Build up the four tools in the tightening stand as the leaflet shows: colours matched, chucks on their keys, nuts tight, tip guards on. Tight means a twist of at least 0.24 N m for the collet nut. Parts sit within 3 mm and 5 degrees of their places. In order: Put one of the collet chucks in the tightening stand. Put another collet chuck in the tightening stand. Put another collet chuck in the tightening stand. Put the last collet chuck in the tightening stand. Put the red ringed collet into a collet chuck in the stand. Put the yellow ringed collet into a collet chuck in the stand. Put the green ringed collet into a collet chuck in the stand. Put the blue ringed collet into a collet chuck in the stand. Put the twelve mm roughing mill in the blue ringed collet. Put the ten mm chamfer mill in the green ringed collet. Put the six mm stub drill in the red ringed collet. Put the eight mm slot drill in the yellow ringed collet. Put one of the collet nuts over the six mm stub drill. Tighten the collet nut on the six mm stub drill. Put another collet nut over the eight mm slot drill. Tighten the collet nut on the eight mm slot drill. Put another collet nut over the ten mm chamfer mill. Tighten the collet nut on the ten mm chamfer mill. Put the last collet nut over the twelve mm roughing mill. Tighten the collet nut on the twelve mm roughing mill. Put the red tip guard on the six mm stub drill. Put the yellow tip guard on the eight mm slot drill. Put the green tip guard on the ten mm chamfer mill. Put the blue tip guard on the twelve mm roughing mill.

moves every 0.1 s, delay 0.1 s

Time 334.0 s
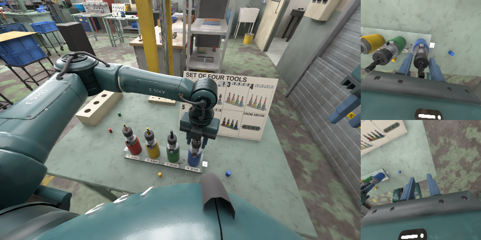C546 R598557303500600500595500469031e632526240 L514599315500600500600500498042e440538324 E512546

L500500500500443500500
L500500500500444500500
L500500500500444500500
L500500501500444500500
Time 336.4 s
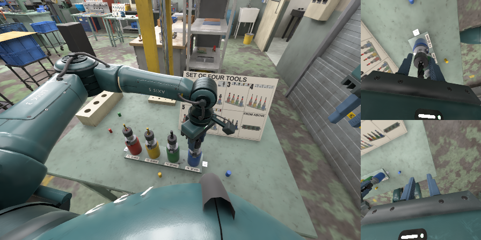C546 R598557303500600500595500469031e632526240 L515599315500600500427500432038e440538324 E512546

hold
hold
hold
L500500500500519500490
L500500500500538500500
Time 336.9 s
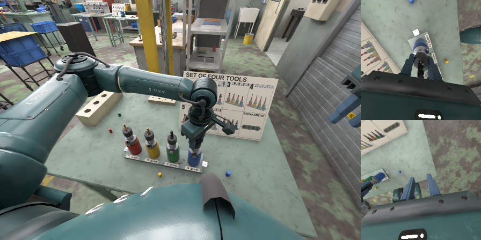C546 R598557303500600499595500469031e632526240 L515599315500600500425500434034e440538324 E512546

L500500499500549500500
L500500499500554500500
L500500500500556500500
L500500500500556500500
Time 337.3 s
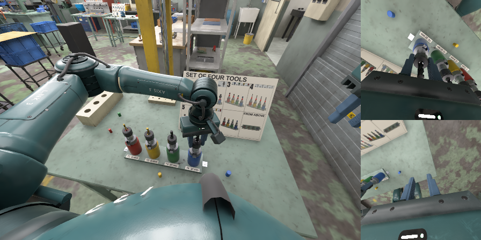C546 R598558303500600499595500469031e632526240 L515599314500600500400500502034e440539324 E512546

L500500500500556500500e500497500
L500500500500556500500e500497500
L499500500500556500500e500498500
L499500500500557500500
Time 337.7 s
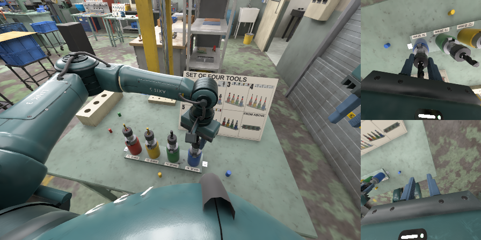C546 R598557303500600499595500469031e632526241 L514599314500600500434500575034e440538324 E512546

L499500500500557500500
L499500500500556500500
L499500500500556500500
L499500501500556500500
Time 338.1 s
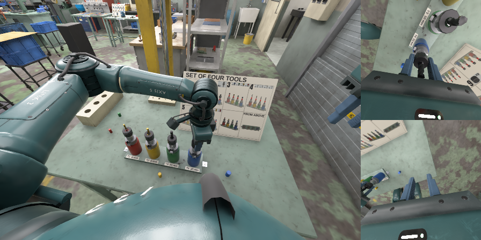C546 R598558303500600499595500469031e632526240 L514600314500600500511500599034e440538324 E512546

L499500501500556500500
L499500501500556500500
L499500501500556500500
L499500501500556500500
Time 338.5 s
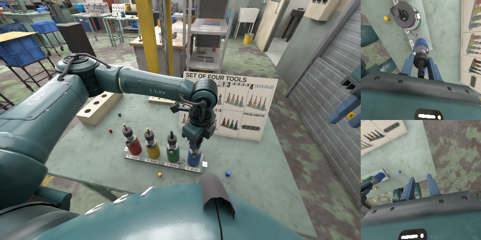C546 R598558303500600500595500469031e632526240 L514600314500600500581500559034e440539324 E512546

L499500501500557500500
L499500501500557500500
L499500501500556500500
L500500501500556500500e500496500
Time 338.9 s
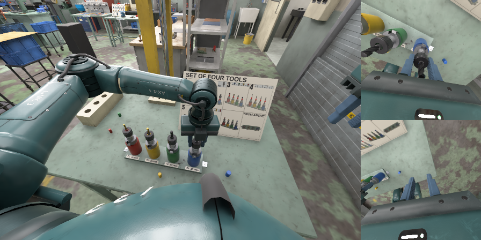C546 R598558303500600500595500469031e632526240 L514600315500600500598500480034e440539324 E512546

L500500501501556500500
L500500501501555500500
L500500500500552500500
L500500500500545500514
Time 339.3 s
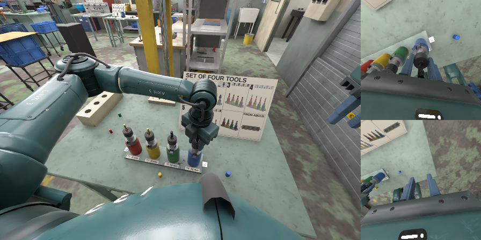C546 R598558303500600500595500469031e632527240 L514600315500600500552500415034e440539324 E512546

L500500500500527500508
hold
hold
L500500500500496500500
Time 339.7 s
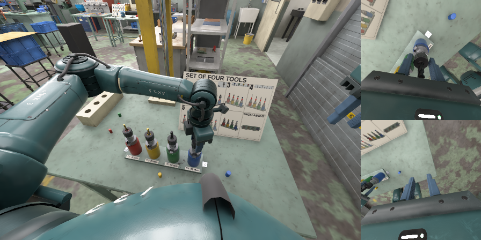C546 R598558303500600499595500469031e632527240 L514600315500600500522500402042e440539324 E512546

L500500500500479500500
L500501500500460500500
L500501500500449500500
L500500500500445500500
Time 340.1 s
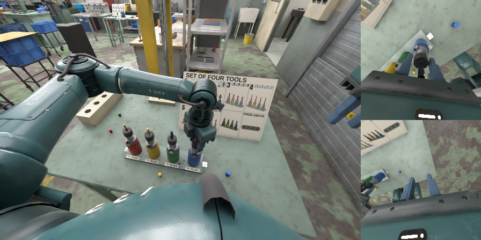C546 R598558303500600500595500469031e632527240 L514600315500600500558500419042e440539324 E512546

Re500500499 L500499500500444500500e501497500
L500499500500444500500
L500500500500443500500
L500500500500443500500
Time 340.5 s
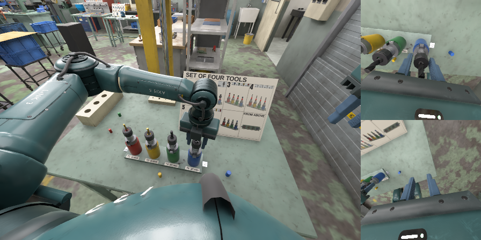C546 R598558303500600499595500469031e632526240 L514599315500600500599500488042e440538324 E512546

L500500500500444500500
L500500500500444500500
L500500500500444500500
L500500500500444500500e500498500
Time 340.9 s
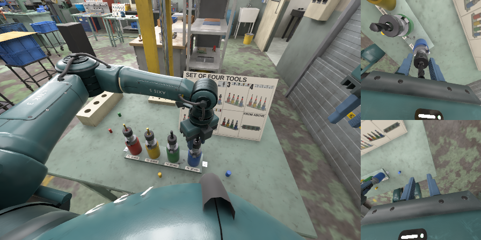C546 R598558303500600500595500469031e632526240 L514600314499600500569500573042e440539324 E512546

L500500500500443500500e500497500
L500500500500443500500
L500501500500444500500
L500500500500444500500
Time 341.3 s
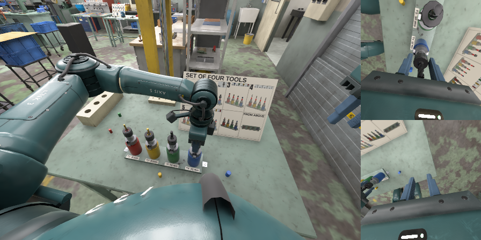C546 R598558303500600499595500469031e632526240 L514600314499600500502500600042e440539324 E512546

L500500500500443500500
L500500500500444500500
Re500500499 L500500500500444500500e500498500
L500499500500444500500
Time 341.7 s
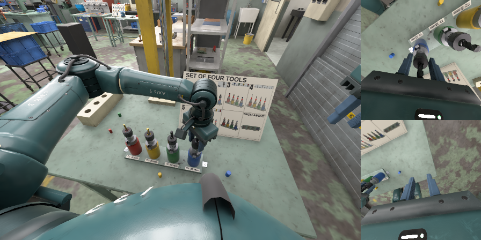C546 R598558303500600499595500469031e632526240 L514600314500600499428500569042e440539324 E512546

L500499500500443500500
L500500500500443501500
L500500500500444501500
L500500500500445500500
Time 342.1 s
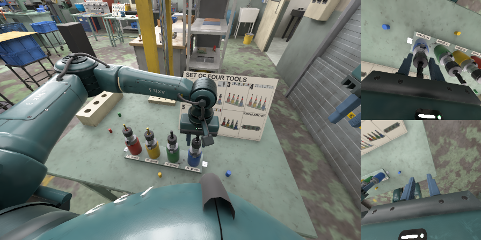C546 R598557303500600500595500469031e632525240 L515599314500600499400500493042e440539324 E512546

L500500500500452500500
L500500500500462500500
L500500500500478500500
L500501500500492500500
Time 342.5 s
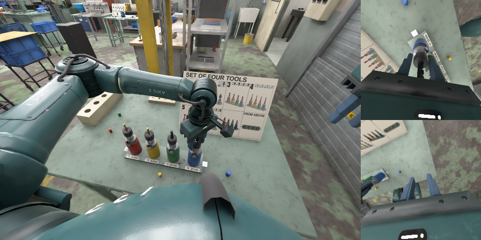C546 R598558303500600500595500469031e632526240 L515599315500600500425500434042e439539324 E512546

hold
L500500500500500500484
hold
hold
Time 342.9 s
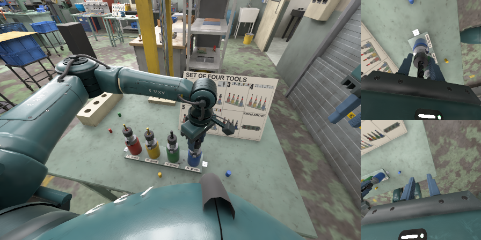C546 R598558303500600499595500469031e632526240 L515600315500600500427500432035e439539324 E512546

hold
hold
hold
L500500500500519500490
L500500500500538500500e501496500
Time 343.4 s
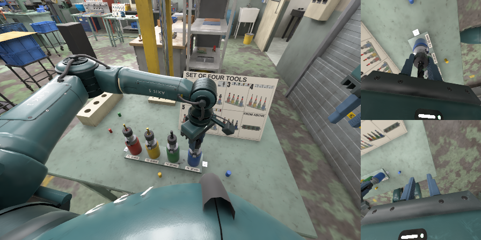C546 R598558303500600499595500469031e632526240 L515600315500600499420500440034e439539324 E512546

Re500503501 L500500500500549500500
L500500499500553500500
L500500499500555500500
L499500499500556500500
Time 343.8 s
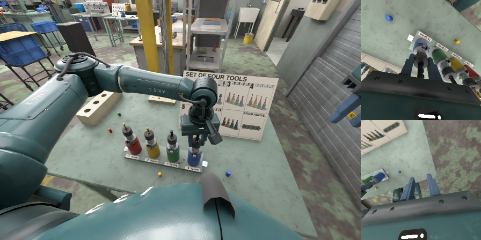C546 R598557303500600499595500469031e632526240 L515599314500600499401500512033e440538324 E512546

L499500499500557500500
L499501499500557500500e500497500
L499501500500556500500
L499501500500556500500
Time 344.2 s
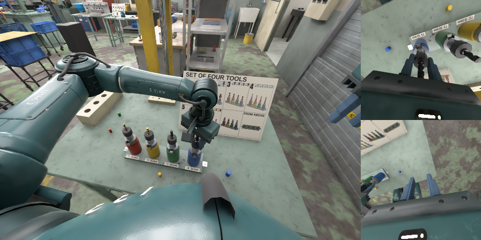C546 R598558303500600500595500469031e632526240 L514600314500600500442500581033e440538324 E512546

L499501500500556500500
L499501500500556500500
L499501500500556500500
L499501500500556500500
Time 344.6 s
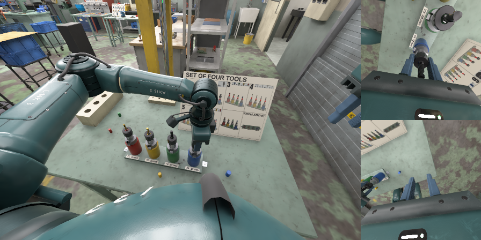C546 R598558303500600499595500469031e632526240 L514600314500600500520500598033e440539324 E512546

L499501501500557500500
L499501501500556500500
L499500501500556500500
L499500501500556500500
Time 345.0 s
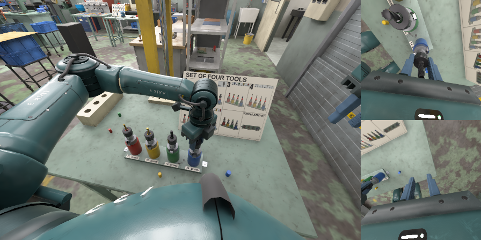C546 R598558303500600500595500469031e632526240 L514600314500600500586500551033e440539324 E512546

L499500501500556500500e499496500
L499500502500556500500
L500500502500556500500
L500500501500556500500
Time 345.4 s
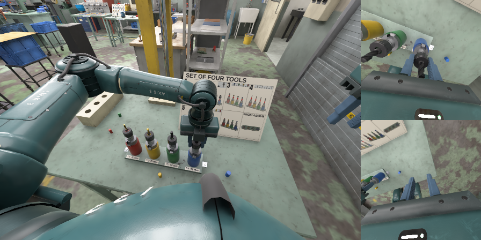C546 R598558303500600500595500469031e632526240 L514601315500600500592500461033e440539324 E512546

L500500501501556500500
L500500501501556500500
L500500501500552500500
L500500501500544500514
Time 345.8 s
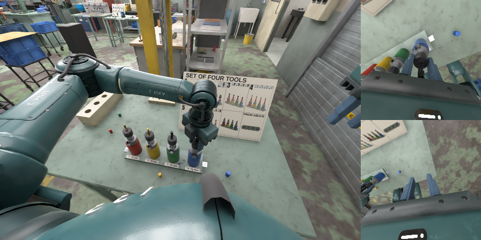C546 R598558303500600500595500469031e632526240 L514601315500600500538500407034e440539324 E512546

L500500500500527500509
hold
hold
L500500500500497500500
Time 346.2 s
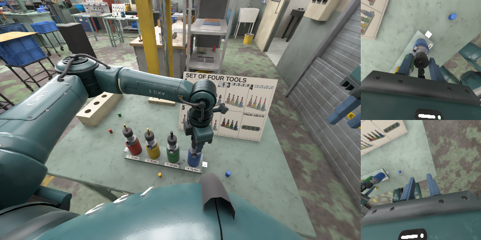C546 R598558303500600500595500469031e632526240 L514601315500600500523500403042e440539324 E512546

L500500500500479500500
L500500500500459500500
L500500500500448500500
Re500500499 L500500500500445500500e502497500
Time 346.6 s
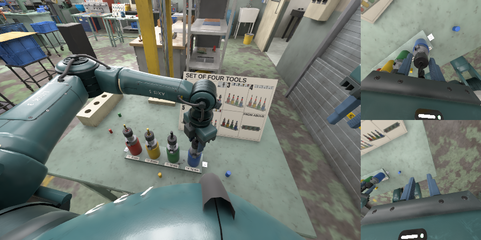C546 R598558303500600500595500469031e632526240 L514601315500600500567500425042e440539324 E512546

L500500500500444500500
L500500500500444500500
L500500500500444500500
L500500500500444500500
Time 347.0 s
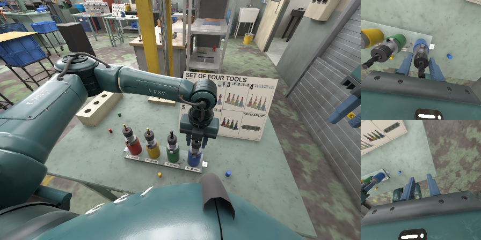C546 R598558303500600500595500469031e632526240 L514600315500600500600500498042e440539324 E512546

L500500500500443500500
L500500500500443500500
L500500500500444500500e500498500
Re500503501 L500500500500444500500e501497500
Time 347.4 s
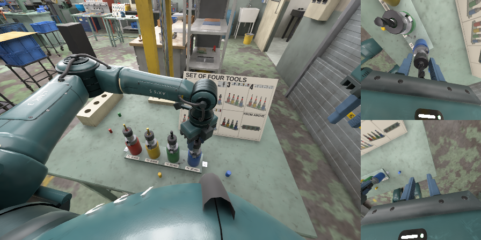C546 R598558303500600500595500469031e632526240 L514600314500600500560500580042e440539324 E512546

L500500500500443500500
L500500500500444500500
L500499500500444500500
L500500500500443500500
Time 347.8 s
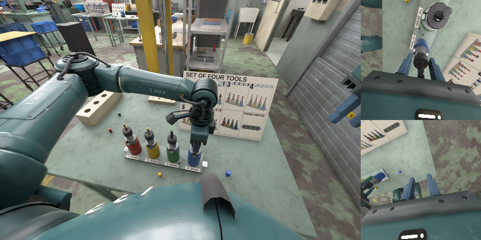C546 R598557303500600499595500469031e632526240 L514600314499600500492500600042e440538324 E512546

L500501500500443500500
L500501500500444500500
L500500500500444500500
L500500500500444500500e500497500
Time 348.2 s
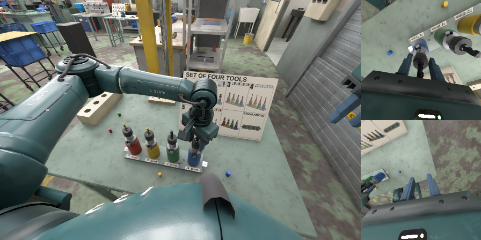C546 R598557303500600500595500469031e632526240 L514600314500600499415500552042e440539324 E512546

L500500500500444500500
L500500500500443500500
L500501500500443500500
L501500501500445500500
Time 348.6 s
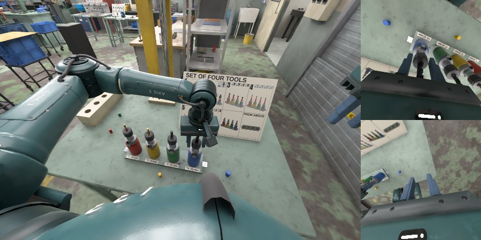C546 R598558303500600499595500469031e632526240 L515601314500600500402500482042e440540324 E512546

L500499500500452501500
L500499500500462501500
L500500500500478500500
L500500500500492500500
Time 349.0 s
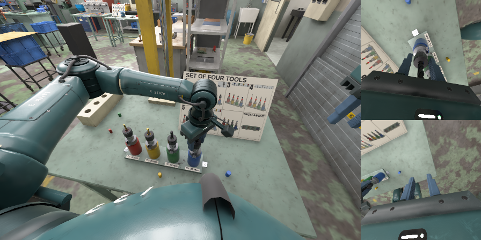C546 R598558303500600499595500469031e632526240 L515600315500600500426500433042e440540324 E512546

hold
L500500500500500500482
L500500500
hold
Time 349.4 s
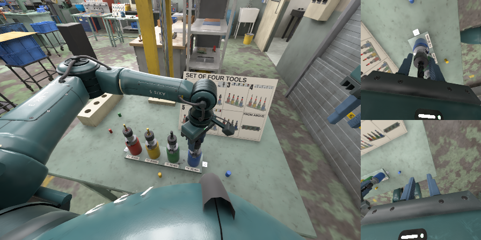C546 R598558303500600499595500469031e632526240 L515600315500600500427500432034e440540324 E512546

hold
hold
hold
L500500500500518500500
L500500500500536500500
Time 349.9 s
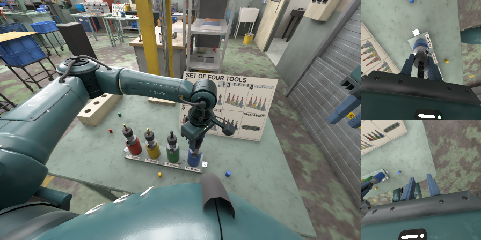C546 R598558303500600499595500469031e632526240 L515600315500600500421500439034e440540324 E512546

L500500500500546500500
Re500500499 L499500500500550500500e499497500
L499500500500552500500e499496500
L499501500499552500500
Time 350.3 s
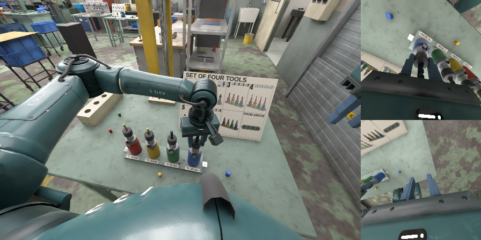C546 R598558303500600500595500469031e632526240 L515600314500600500400500506034e440539324 E512546

L499501500499553500500
L499501499500553500500
L499501499500552500500
L498501499500552500500
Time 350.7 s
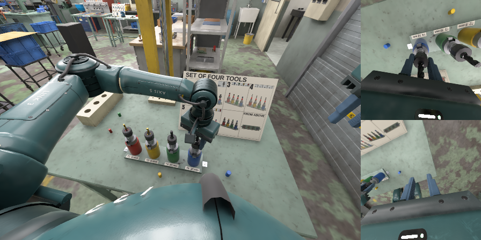C546 R598558303500600500595500469031e632526240 L514600314500600500441500580034e440539324 E512546

L498501500500553500500
L498501500499553501500
L498501500500553501500
L498501500500552500500
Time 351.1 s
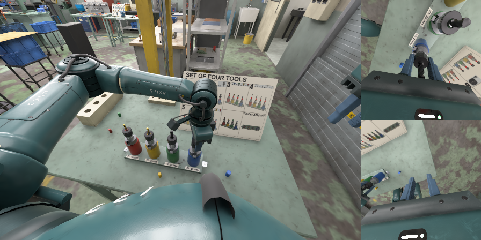C546 R598558303500600499595500469031e632526240 L514600314500600500505500600034e440539324 E512546

L498501500500552500500
L498500500500553501500e500496500
L499501500500553501500
L499501500500552501500
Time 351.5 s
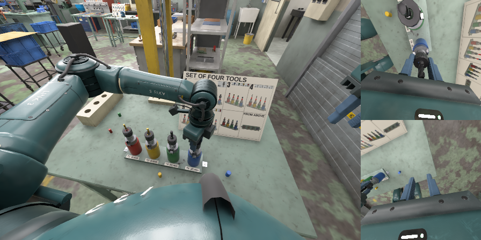C546 R598558303500600499595500469031e632526240 L514601314500600500574500568034e440539324 E512546

L499501500500552501500
L499501501500553500500
L499500501499553500500
L499500501500552501500
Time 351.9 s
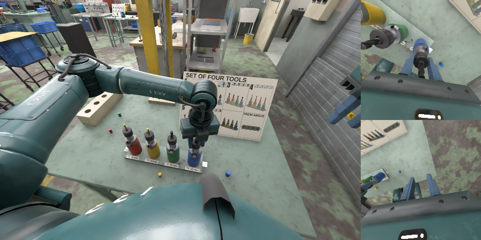C546 R598558303500600500595500469031e632526240 L514601315500600500600500497034e440539324 E512546

L500500501500548500500
L500500501500543500500
L500500501500534500500
L500500500500525500500
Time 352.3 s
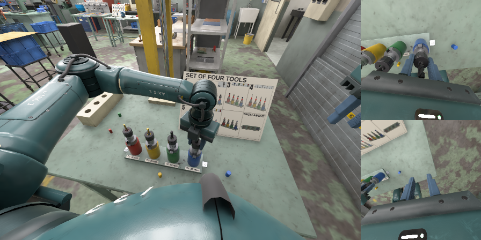C546 R598558303500600500595500469031e632526240 L514601315500600500579500439034e440539324 E512546

L500500501500521500500
L500500501500520500500
L500500500500520500500
L500500500501521500500
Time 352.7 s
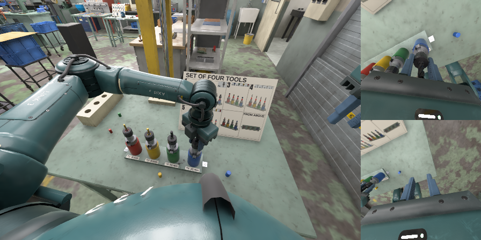C546 R598558303500600500595500469031e632526240 L514601315501600500557499418034e440539324 E512546

L500500500501521500500
L500500500500520500500
L500500500500494500500
hold
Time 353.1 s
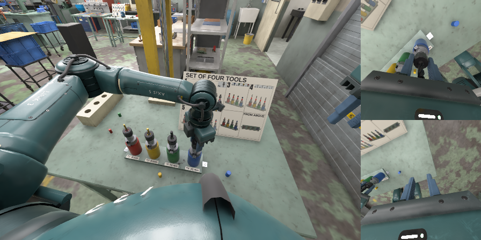C546 R598558303500600500595500469031e632526240 L514601315501600500544500410034e440539324 E512546

hold
hold
hold
L500500500500499500514
L500500500500499500510
